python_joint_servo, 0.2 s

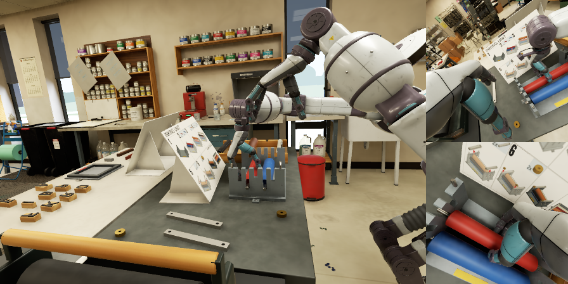R joints 132 -1 -89 65 92 -92 66, 756 243 49, -56 0 -83, 83 0 -56, 46, tips 22 25 153, 31 91 155, 5 92 155. L joints 111 70 -30 111 79 -104 30, 641 449 298, 0 0 -100, -100 0 0, 119, tips 21 14 152, 30 -130 154, 6 -130 154. Torso joints 280. Base. Camera 615 1222 401, 28 -93 -22, -96 -27 -8
right.servo_j([2.303, -0.017, -1.547, 1.138, 1.602, -1.611, 1.152])
right.gripper.move(0.046)
right.move_thumb(0.022, 0.025, 0.153)
right.move_index(0.031, 0.091, 0.155)
right.move_middle(0.005, 0.092, 0.155)
left.servo_j([1.945, 1.230, -0.522, 1.932, 1.377, -1.824, 0.530])
left.gripper.move(0.119)
left.move_thumb(0.021, 0.014, 0.152)
left.move_index(0.030, -0.130, 0.154)
left.move_middle(0.006, -0.130, 0.154)
torso.move(0.280)
base.move(0.000, 0.000, 0.000)

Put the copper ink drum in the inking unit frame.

right.servo_j([2.319, -0.034, -1.533, 1.084, 1.608, -1.632, 1.116])
right.gripper.move(0.048)
right.move_thumb(0.022, 0.024, 0.153)
